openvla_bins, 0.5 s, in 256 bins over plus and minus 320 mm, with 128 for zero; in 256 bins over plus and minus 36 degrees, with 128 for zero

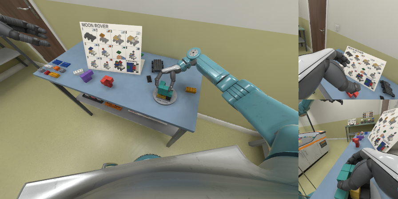R 76 -69 556, -29 94 16, -93 -32 20, 50, tips 14 10 124, 21 75 126, 4 76 125. L -341 -198 318, 66 -7 75, 59 68 -45, 69, tips 15 -5 124, 21 -88 125, 4 -89 126. Base. Camera 528, 0 -55 -83

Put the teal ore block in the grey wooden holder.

128 129 133 128 128 128 94 128 128 128 128 128 128 128 128 128 128 128 128 128 128 128 183 128 128 128 128 128 128 128 128 128 128 128 128
